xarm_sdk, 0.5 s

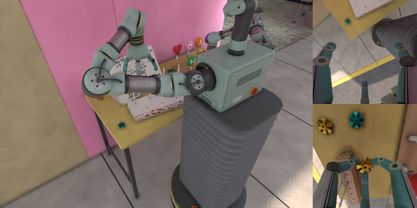R 519 -396 102, 0 0 -100, 84 -54 0, 36, tips 0 -25 146, 22 13 146, -23 14 147. L 242 339 469, 0 0 -100, 0 -100 0, 142, tips 0 82 147, 71 -41 147, -71 -41 147. Base. Camera -475 684 988, 65 -38 -66, -54 -84 -4
right.set_servo_cartesian([519.0, -396.3, 102.5, 179.8, 0.0, 57.1])
right.set_gripper_position(214)
right.move_thumb(0.0, -25.0, 146.4)
right.move_index(22.2, 13.4, 146.1)
right.move_middle(-22.7, 13.8, 146.5)
left.set_servo_cartesian([242.2, 339.1, 469.1, -180.0, 0.1, 0.1])
left.set_gripper_position(850)
left.move_thumb(0.0, 82.0, 146.6)
left.move_index(71.1, -41.0, 146.5)
left.move_middle(-71.1, -41.0, 146.5)
base.move(0.0, 0.0, 0.0)

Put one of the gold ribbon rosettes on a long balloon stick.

right.set_servo_cartesian([519.2, -397.1, 102.4, 179.9, 0.0, 57.1])
right.set_gripper_position(124)
right.move_thumb(0.0, -20.1, 144.9)
right.move_index(17.5, 10.2, 144.2)
right.move_middle(-17.7, 9.9, 144.5)
left.set_servo_cartesian([242.5, 337.3, 469.5, -179.9, 0.1, 0.1])
base.move(0.0, 2.2, 1.8)
